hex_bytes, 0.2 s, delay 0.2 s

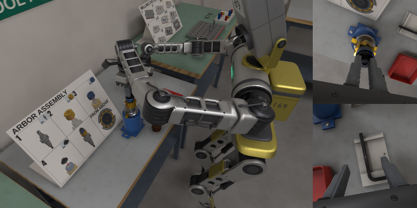R -91 759 920, -24 87 -44, -88 0 48, 60. L -109 606 695, 0 100 1, 35 0 94, 15. Base. Camera 1642, 1 70 72, 100 -1 0

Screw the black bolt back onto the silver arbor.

8008008008008008007558008008007FD7FDD4BFFE800800800
